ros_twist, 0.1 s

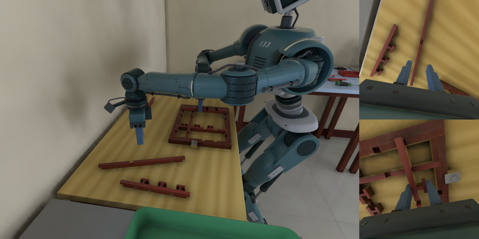R 330 -109 40, 0 0 -100, -19 -98 0, 33. L 589 279 126, 0 0 -100, 11 -99 0, 35. Base. Camera 471 886 548, -3 -86 -50, -100 3 0

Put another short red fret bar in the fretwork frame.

right_twist: {linear: {x: -0.005, y: 0.001, z: -0.021}, angular: {x: 0.00, y: 0.00, z: 0.00}}
right_gripper: {position: 0.000}
left_twist: {linear: {x: 0.000, y: 0.000, z: 0.000}, angular: {x: 0.00, y: 0.00, z: 0.00}}
left_gripper: {position: 0.035}
cmd_vel: {linear: {x: 0.000, y: 0.000}, angular: {z: 0.00}}
